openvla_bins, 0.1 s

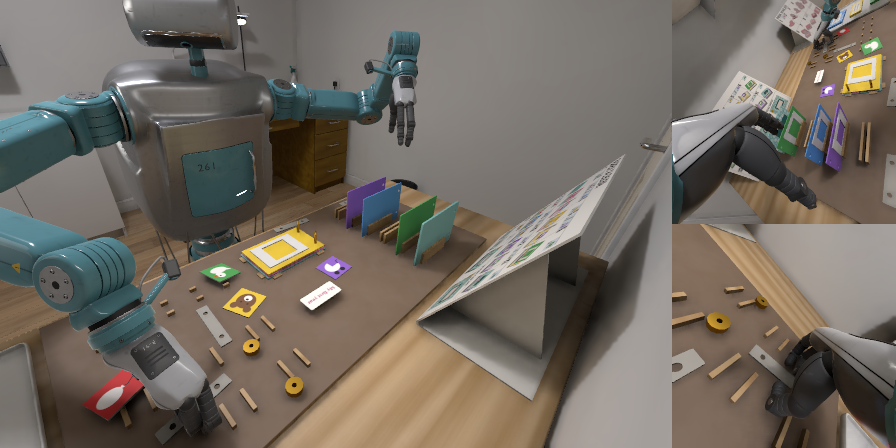R -189 248 399, -4 86 52, 81 33 -48, 16, tips 17 25 107, 17 69 107, 6 43 74. L 158 -231 783, -4 86 51, -9 -51 85, 96, tips 15 12 123, 21 -106 124, 4 -106 125. Base. Camera 1230, 4 -86 -52

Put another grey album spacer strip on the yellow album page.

128 128 128 128 128 128 26 128 128 128 128 128 128 128 128 128 128 128 128 128 128 128 255 128 128 128 128 128 128 128 128 128 128 128 128
